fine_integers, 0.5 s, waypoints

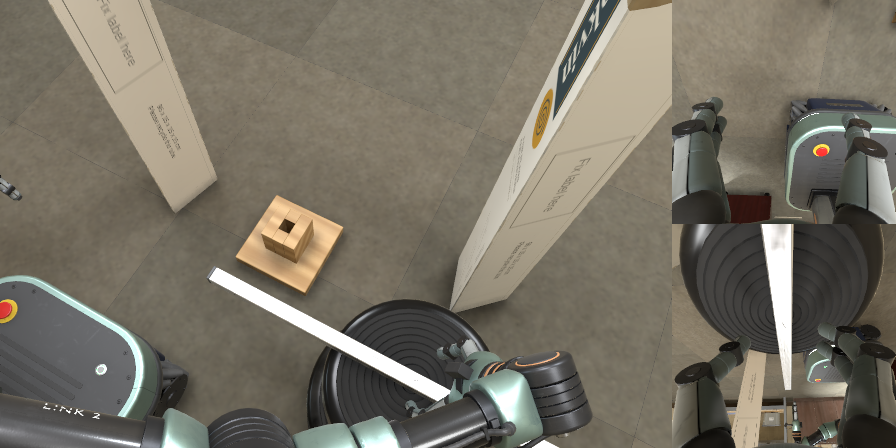R 370 -652 451, 0 41 -91, -100 0 0, 75, tips 0 -47 145, 12 45 147, -12 45 147. L 329 237 392, 0 0 -100, 0 -100 0, 126, tips 0 75 145, 12 -74 147, -12 -74 147. Camera 192 -593 1243, 38 21 -90, 47 -88 -1
36970,-65194,45148,-19910,19892,4257,7472,0,-4658,14545,1151,4524,14686,-1151,4525,14686,32860,23712,39239,-31399,2,48,12610,0,7515,14544,1152,-7409,14652,-1151,-7409,14653

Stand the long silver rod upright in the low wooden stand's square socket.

36975,-65183,44604,-19913,19891,4262,7481,0,-4666,14541,1151,4557,14687,-1151,4557,14687,32887,23750,38722,-31409,1,17,12610,0,7515,14544,1151,-7409,14653,-1152,-7409,14653
